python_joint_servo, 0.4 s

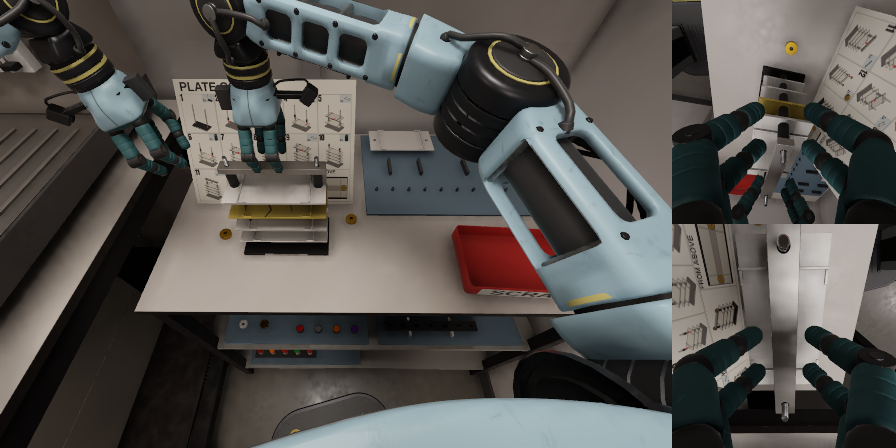R joints 101 5 -87 62 -82 99 71, 531 4 254, 0 0 -100, -97 24 0, 34, tips 19 -25 131, 19 25 131, -19 25 131, -19 -25 131. L joints 105 38 -93 76 -68 90 38, 552 163 271, 0 -26 -97, 100 -3 1, 31, tips 18 24 131, 19 -23 131, -19 -24 131, -19 24 131. Torso joints 763. Base. Camera 127 -16 574, 58 -14 -80, -24 -97 0
right.servo_j([1.766, 0.093, -1.518, 1.074, -1.434, 1.721, 1.244])
right.gripper.move(0.034)
right.move_thumb(0.019, -0.025, 0.131)
right.move_index(0.019, 0.025, 0.131)
right.move_middle(-0.019, 0.025, 0.131)
right.move_ring(-0.019, -0.025, 0.131)
left.servo_j([1.838, 0.661, -1.620, 1.321, -1.195, 1.569, 0.655])
left.gripper.move(0.031)
left.move_thumb(0.018, 0.024, 0.131)
left.move_index(0.019, -0.023, 0.131)
left.move_middle(-0.019, -0.024, 0.131)
left.move_ring(-0.019, 0.024, 0.131)
torso.move(0.763)
base.move(0.000, 0.000, 0.000)

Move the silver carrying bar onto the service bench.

right.servo_j([1.739, 0.104, -1.537, 1.105, -1.454, 1.688, 1.257])
right.gripper.move(0.014)
right.move_thumb(0.019, -0.016, 0.130)
right.move_index(0.019, 0.014, 0.130)
right.move_middle(-0.019, 0.014, 0.130)
right.move_ring(-0.019, -0.015, 0.129)
left.servo_j([1.837, 0.661, -1.620, 1.322, -1.195, 1.569, 0.656])
left.move_index(0.019, -0.024, 0.131)
